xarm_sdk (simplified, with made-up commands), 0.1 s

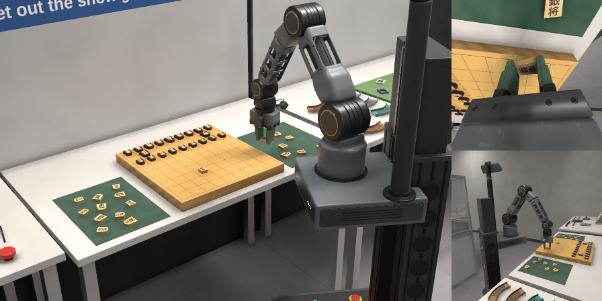R 236 -361 88, 0 -1 -100, -76 65 0, 32. Base. Camera 518 1542 968, -7 -90 -44, -100 9 -3
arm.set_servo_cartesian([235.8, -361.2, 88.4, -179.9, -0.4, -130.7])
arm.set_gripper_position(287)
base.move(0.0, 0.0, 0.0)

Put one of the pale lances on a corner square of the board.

arm.set_servo_cartesian([233.1, -301.7, 84.7, -179.8, -0.1, -141.4])
arm.set_gripper_position(224)
